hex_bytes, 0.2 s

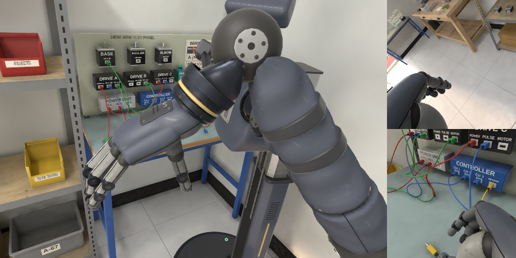R 73 548 1336, -36 78 -51, -82 0 58, 16, tips 15 25 124, 15 69 126, 6 43 74, -10 40 66, -21 39 60. L -48 234 271, 0 100 0, 99 0 17, 96, tips 15 12 123, 21 -106 124, 4 -106 125, -13 -107 122, -28 -104 102. Base. Camera 666, 4 46 89, 100 -9 0

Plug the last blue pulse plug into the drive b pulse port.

7C974785A93B81F69BD41800800800800800800800800800800800800800800800800800800800800800000800800800800800800800800800800800800800800800800800800
